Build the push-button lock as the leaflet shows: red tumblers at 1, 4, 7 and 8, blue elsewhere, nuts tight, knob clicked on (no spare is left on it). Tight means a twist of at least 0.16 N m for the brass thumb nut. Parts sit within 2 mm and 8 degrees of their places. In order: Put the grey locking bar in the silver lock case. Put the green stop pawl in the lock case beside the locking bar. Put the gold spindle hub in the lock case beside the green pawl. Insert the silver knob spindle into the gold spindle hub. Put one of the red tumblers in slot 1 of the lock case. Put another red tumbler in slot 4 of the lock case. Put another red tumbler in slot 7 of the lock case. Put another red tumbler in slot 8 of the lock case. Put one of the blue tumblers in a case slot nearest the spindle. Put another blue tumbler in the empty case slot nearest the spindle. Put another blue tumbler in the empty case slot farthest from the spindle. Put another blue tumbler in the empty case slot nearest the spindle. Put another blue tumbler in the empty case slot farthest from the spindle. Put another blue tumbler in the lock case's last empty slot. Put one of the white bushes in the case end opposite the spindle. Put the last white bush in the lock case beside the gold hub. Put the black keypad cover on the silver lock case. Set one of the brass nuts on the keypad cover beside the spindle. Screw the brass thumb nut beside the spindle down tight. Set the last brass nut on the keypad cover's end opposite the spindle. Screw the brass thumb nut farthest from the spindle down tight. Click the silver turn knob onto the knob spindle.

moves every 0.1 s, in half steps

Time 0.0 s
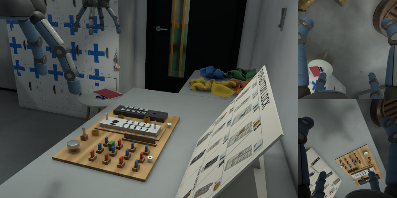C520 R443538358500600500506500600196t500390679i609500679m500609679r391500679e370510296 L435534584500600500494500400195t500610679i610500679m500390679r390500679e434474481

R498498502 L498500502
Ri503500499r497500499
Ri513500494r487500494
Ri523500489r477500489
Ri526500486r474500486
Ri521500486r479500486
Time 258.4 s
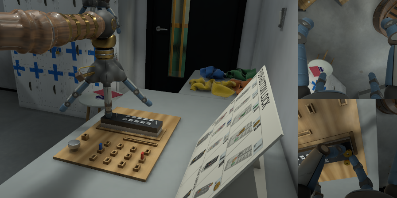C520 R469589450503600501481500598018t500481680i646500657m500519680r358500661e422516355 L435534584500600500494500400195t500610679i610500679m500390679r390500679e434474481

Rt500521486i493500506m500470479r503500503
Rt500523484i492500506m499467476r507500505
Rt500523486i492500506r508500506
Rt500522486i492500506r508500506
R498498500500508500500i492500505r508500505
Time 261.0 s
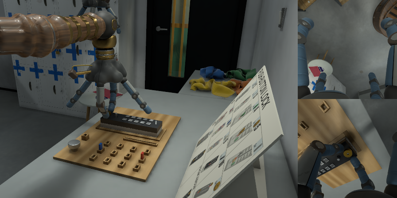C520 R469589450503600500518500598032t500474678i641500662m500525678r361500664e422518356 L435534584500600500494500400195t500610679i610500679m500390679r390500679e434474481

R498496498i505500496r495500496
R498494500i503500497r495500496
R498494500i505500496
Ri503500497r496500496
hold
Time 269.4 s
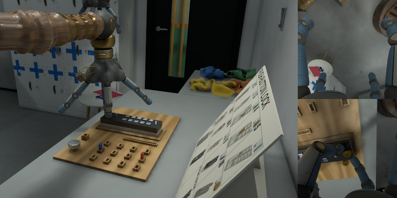C520 R468589450503600501475500597030t500475679i646500657m500525679r355500658e422516355 L435534584500600500494500400195t500610679i610500679m500390679r390500679e434474481

hold
Rt500505500m500495500
Rt500505500m500494500
Rt500503500m500495500
Rt500500499m500494500
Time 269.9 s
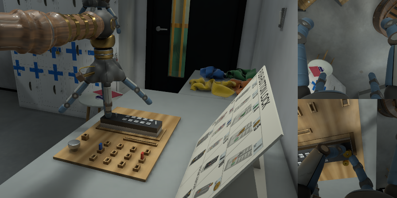C520 R468589450503600501475500597018t500481680i646500657m500519680r355500658e422516355 L435534584500600500494500400195t500610679i610500679m500390679r390500679e434474481

Rt500509495i498500502m500487493r502500502
Rt500519489i495500505m500475483r507500506
Rt500526484i491500508m500467475r508500506
Rt500524485i491500507r508500506
Rt500524485i492500506r508500506
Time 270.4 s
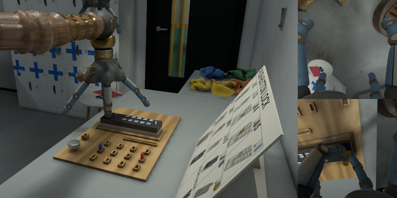C520 R468589450503600501475500597015t500483678i637500665m501517679r363500665e422516355 L435534584500600500494500400195t500610679i610500679m500390679r390500679e434474481

Ri492500506r508500505
R498500500i492500505r508500505
Ri492500505m499467476r508500505
Rr508500505
Ri494500503r509500505
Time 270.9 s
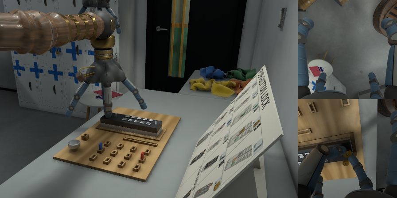C520 R468589450503600501475500597015t500483678i626500672m501517679r376500673e422516355 L435534584500600500494500400195t500610679i610500679m500390679r390500679e434474481

Ri494500503r509500504
Ri494500503r507500504
Ri495500503
R498500500500506500500
R496500499500516500500
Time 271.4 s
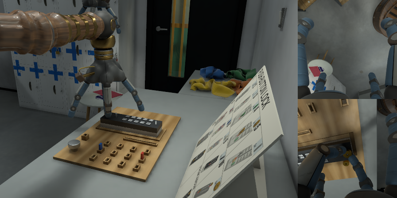C520 R468589450503600500479500598015t500483678i619500676m501517679r384500677e422516355 L435534584500600500494500400195t500610679i610500679m500390679r390500679e434474481

R496500499500524500500
R496500499500526500500e500502502
R496500499502520500500i500500499m496467476
hold
R494500499500502500500
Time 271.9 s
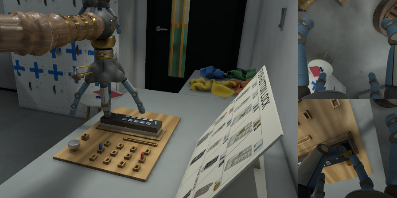C520 R469589450504600501494500600015t500483678i618500676m504517679r384500677e422517355 L435534584500600500494500400195t500610679i610500679m500390679r390500679e434474481

Ri498500501m493467476
hold
R496500499500506500500
R496500501500516500500
R494500501500524502500
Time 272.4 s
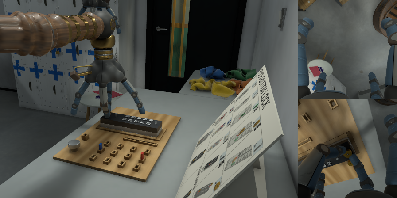C520 R469589450504600500502500600015t500483678i616500677m504517678r384500677e422517355 L435534584500600500494500400195t500610679i610500679m500390679r390500679e434474481

R494500501500526502500
R494500501500522500500t501523485m490467476
Rt501523485
Rt501523485m487467476
Rt501524485
Rt502524485
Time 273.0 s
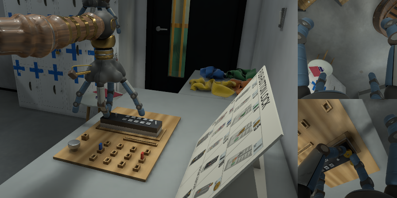C520 R469589450504600499513500599015t500482679i616500677m506517678r384500677e422518356 L435534584500600500494500400195t500610679i610500679m500390679r390500679e434474481

R494500501502508500500t502524485m487467476
R494500501502518500500t502524485m486467476
R496500501500524500500t502524485
R502500498500526500500t502523485
R505498497500520500500t502523486m492468477e501502504
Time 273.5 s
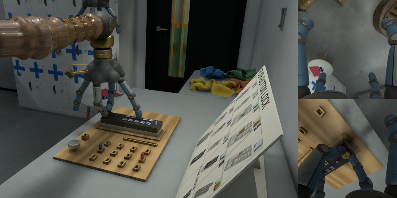C520 R467589450503600499528500596013t500483678i616500677m501516678r384500677e422520356 L435534584500600500494500400195t500610679i610500679m500390679r390500679e434474481

R505498497500510500500t502523485
Rt503523486m491468477
Rt502522486m490468477
R505498497500502498500t503522486
Rt501512493m496483490
Rt500501500m500499500
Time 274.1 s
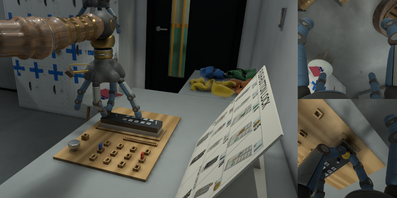C520 R468589450503600499532500595014t500483678i616500677m503516678r384500677e422520357 L435534584500600500494500400195t500610679i610500679m500390679r390500679e434474481

Rt500499500m500501500
Rt500499500m499501500
R500500498t500498499m498501499
Rt500498499m498502499
Rt500494500i513500493m496506500r488500493
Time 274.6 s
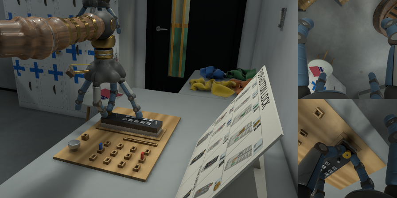C520 R468589450503600499532500595021t500480678i616500677m504520678r384500677e422520357 L435534584500600500494500400195t500610679i610500679m500390679r390500679e434474481

Rt500493500i517500491m496507500r480500488
Rt500494501i517500490r478500486
Rt500496501i516500489m499502501r482500488
R498490500t500497501i514500490r489500492
R498476500t500498501i510500492r494500495
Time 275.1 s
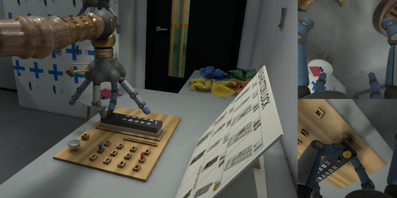C520 R468588450503600499532500595034t500472679i643500660m500525679r356500660e422519356 L435534584500600500494500400195t500610679i610500679m500390679r390500679e434474481

R505470507500484500500t500501499i505500495m500498499r497500497
R515480519500456502500t500503499i500500499m500497498r501500500e516476525
R519490528500434502500t500501499i504500497m500498499r497500497e518472532
R518496532500422502500t500501499i503500497m500498499r498500498e518476536
R519498530500418502500t500501500i502500498r498500498e515482537
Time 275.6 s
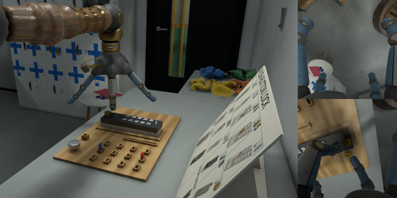C520 R473584457501600500480501598029t500474678i641500662m500523678r359500662e425513362 L435534584500600500494500400195t500610679i610500679m500390679r390500679e434474481

R521502528500416502500r499500499e513484537
R521512530500428502500i501500499m500499500r499500499
R521532530500448500500
R516542525502470500500
R508540512502488498500t500500501i505500496m500503502r495500496
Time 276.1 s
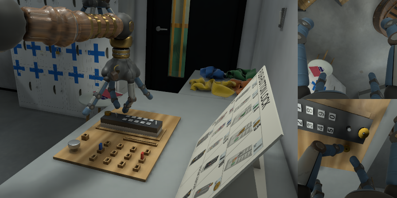C520 R479592464499600500435499576027t500475678i637500665m500522678r362500665e428513373 L435534584500600500494500400195t500610679i610500679m500390679r390500679e434474481

R502526502500498498500
hold
R496500499i505500495m500501500r495500495
Ri504500496r496500496
Ri504500496r496500496
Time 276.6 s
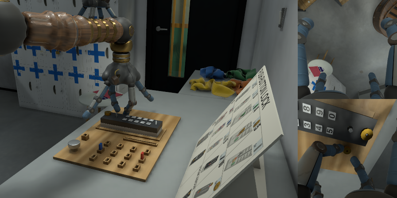C520 R479594464500600500435500576030t500475679i642500662m500525679r358500661e428515373 L435534584500600500494500400195t500610679i610500679m500390679r390500679e434474481

R498504498i503500497
R498514500
R498520500
R498516500i503500497
R498510498i503500497
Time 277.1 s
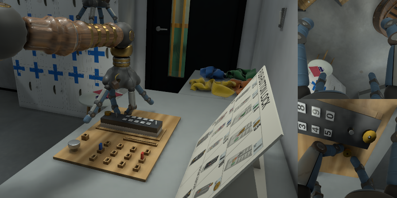C520 R479598464500600500435500576030t500475679i640500663m500525679r358500661e428517374 L435534584500600500494500400195t500610679i610500679m500390679r390500679e434474481

Ri503500497
Ri503500497
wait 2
Rt500505500i509500492m500495500r496500497
Ri509500492
Rt500505500m500495500
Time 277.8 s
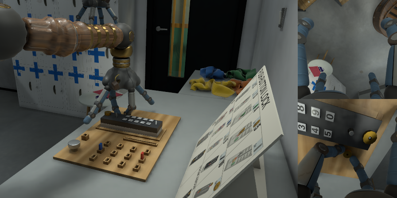C520 R479598464500600500435500576022t500479679i641500662m500521679r355500658e427517374 L435534584500600500494500400195t500610679i610500679m500390679r390500679e434474481

Rt500504498i505500496m500495497r500500499
Ri501500499m500495497r505500504
Rt500504498i499500501m500495498r508500506
Ri498500502r506500505
Ri499500501r506500505
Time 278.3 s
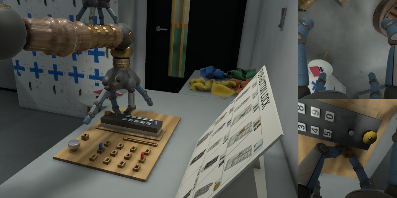C520 R479598464500600500435500576019t500481679i639500663m500519679r362500664e427517374 L435534584500600500494500400195t500610679i610500679m500390679r390500679e434474481

Ri499500501r505500504
Rr506500504
R498490500
R498478498e504484501
R503458493
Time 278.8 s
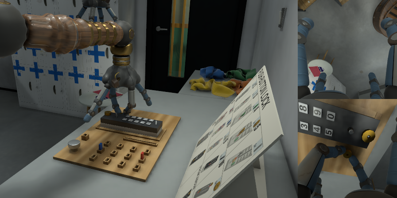C520 R479595464500600500435500576019t500481679i639500664m500519679r368500668e428516374 L435534584500600500494500400195t500610679i610500679m500390679r390500679e434474481

R513438484
R527432473500506500500
R547440456500514500500
R560460442500530500500e501476486
R565478435500548500500e500486490
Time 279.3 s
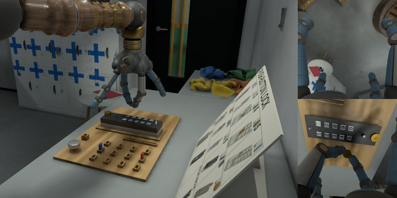C520 R491581453500600500449500586019t500481679i639500664m500519679r368500668e429508370 L435534584500600500494500400195t500610679i610500679m500390679r390500679e434474481

R567490433500556500500e499496496
R567498433500560500500e500502502
R562498438500554498500e501502504
R552498449500540498500e502498509
R535502464498524498500
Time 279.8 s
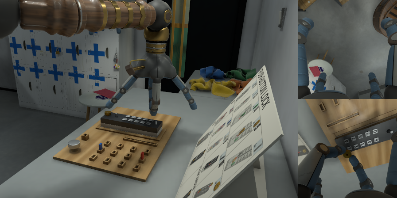C520 R508581437499600501493499600019t500481679i639500664m500519679r368500668e428507368 L435534584500600500494500400195t500610679i610500679m500390679r390500679e434474481

R518508481
R505510493
hold
hold
hold
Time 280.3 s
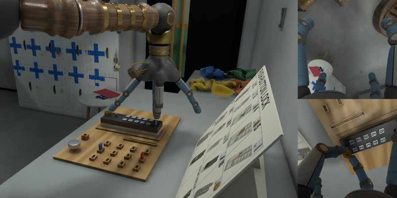C520 R509583436500600500495500600019t500481679i639500664m500519679r368500668e428507369 L435534584500600500494500400195t500610679i610500679m500390679r390500679e434474481

R498506498
R498514498
R496514499t500502499i499500500m501495497
R496506499
hold
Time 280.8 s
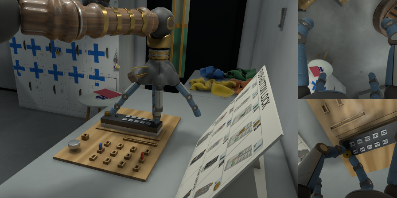C520 R509586436500600500494500600019t500480679i637500665m500519678r368500668e428509369 L435534584500600500494500400195t500610679i610500679m500390679r390500679e434474481

Rt500503499i495500503m501496498
R498498500
hold
hold
R498500500
R498502500
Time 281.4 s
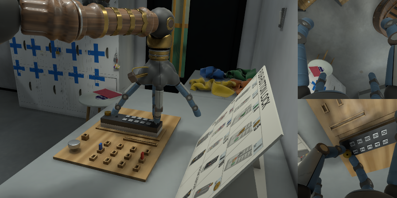C520 R509586436500600500494500600019t500480679i632500668m500519678r368500668e428509369 L435534584500600500494500400195t500610679i610500679m500390679r390500679e434474481

R498504500
R498506500
R496510499
R496514499500504500500
R498508498500524500500
